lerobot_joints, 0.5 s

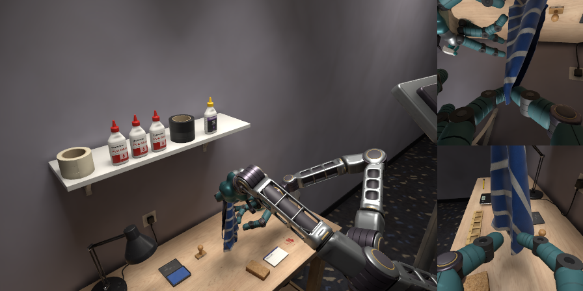R joints -7 -62 -78 127 10 31 -8, 234 -710 1114, 93 -11 -34, -12 -99 -1, 23, tips 0 -27 232, 37 164 206, 0 24 235, -37 164 207. L joints -38 76 78 48 -47 68 -103, 340 -711 1352, -34 -68 -64, 94 -23 -26, 0, tips 0 16 233, 37 -125 232, 0 -10 236, -37 -124 232. Torso joints 62. Camera 1111 103 2103, -60 -68 -42, -75 66 -1
{"right_j1.pos": -7.4, "right_j2.pos": -62.1, "right_j3.pos": -77.9, "right_j4.pos": 127.3, "right_j5.pos": 10.3, "right_j6.pos": 31.4, "right_j7.pos": -8.3, "right_grip.pos": 12, "right_thumb_x.pos": 0.0, "right_thumb_y.pos": -27.0, "right_thumb_z.pos": 231.7, "right_index_x.pos": 36.8, "right_index_y.pos": 163.8, "right_index_z.pos": 206.3, "right_middle_x.pos": 0.0, "right_middle_y.pos": 24.5, "right_middle_z.pos": 234.6, "right_ring_x.pos": -36.8, "right_ring_y.pos": 164.4, "right_ring_z.pos": 206.6, "left_j1.pos": -37.6, "left_j2.pos": 76.1, "left_j3.pos": 78.1, "left_j4.pos": 48.3, "left_j5.pos": -47.4, "left_j6.pos": 67.7, "left_j7.pos": -103.1, "left_grip.pos": 0, "left_thumb_x.pos": 0.0, "left_thumb_y.pos": 15.8, "left_thumb_z.pos": 232.6, "left_index_x.pos": 36.8, "left_index_y.pos": -124.7, "left_index_z.pos": 232.2, "left_middle_x.pos": 0.0, "left_middle_y.pos": -10.4, "left_middle_z.pos": 236.3, "left_ring_x.pos": -36.8, "left_ring_y.pos": -123.9, "left_ring_z.pos": 232.1, "t1.pos": 62.3}

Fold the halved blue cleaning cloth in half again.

{"right_j1.pos": -7.4, "right_j2.pos": -62.2, "right_j3.pos": -77.9, "right_j4.pos": 127.3, "right_j5.pos": 10.3, "right_j6.pos": 31.4, "right_j7.pos": -8.3, "right_grip.pos": 11, "right_thumb_x.pos": 0.0, "right_thumb_y.pos": -26.7, "right_thumb_z.pos": 231.6, "right_index_x.pos": 36.9, "right_index_y.pos": 163.9, "right_index_z.pos": 206.2, "right_middle_x.pos": 0.0, "right_middle_y.pos": 24.6, "right_middle_z.pos": 234.7, "right_ring_x.pos": -36.9, "right_ring_y.pos": 163.7, "right_ring_z.pos": 206.2, "left_j1.pos": -37.6, "left_j2.pos": 76.1, "left_j3.pos": 78.1, "left_j4.pos": 48.2, "left_j5.pos": -47.4, "left_j6.pos": 67.7, "left_j7.pos": -103.2, "left_grip.pos": 0, "left_thumb_x.pos": 0.0, "left_thumb_y.pos": 6.6, "left_thumb_z.pos": 229.1, "left_index_x.pos": 36.9, "left_index_y.pos": -124.5, "left_index_z.pos": 232.3, "left_middle_x.pos": 0.0, "left_middle_y.pos": 5.0, "left_middle_z.pos": 229.5, "left_ring_x.pos": -36.9, "left_ring_y.pos": -124.5, "left_ring_z.pos": 232.3, "t1.pos": 62.3}
